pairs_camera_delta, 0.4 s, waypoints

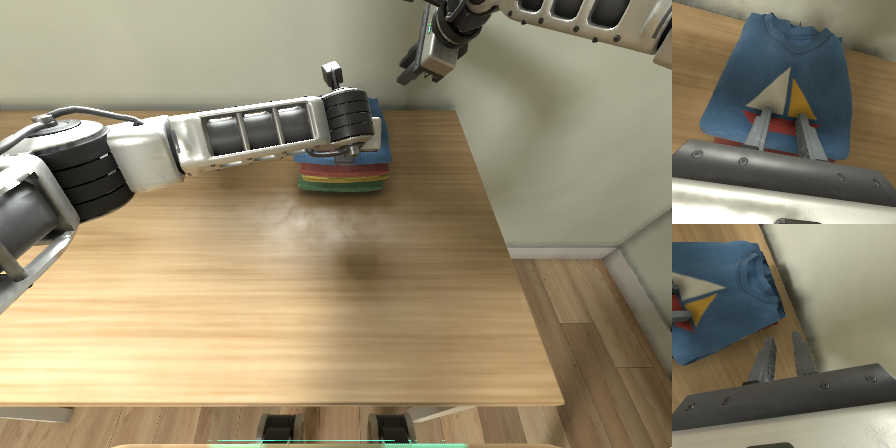R 130 -286 577, -33 6 94, 19 -97 12, 23. L 13 -152 589, 0 -11 99, 100 1 0, 33. Base. Head 0 54. Camera 1279, 0 -58 -81

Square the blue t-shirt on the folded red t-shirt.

R: position x=+1 y=+0 z=+0 | L: position x=+0 y=+2 z=+3 rotation rx=-0.1 ry=+0.3 rz=-0.2 grip=+1 | base forward=+0 left=+0 turn_left=+0.0 | head pan=-0.1 tilt=-0.7
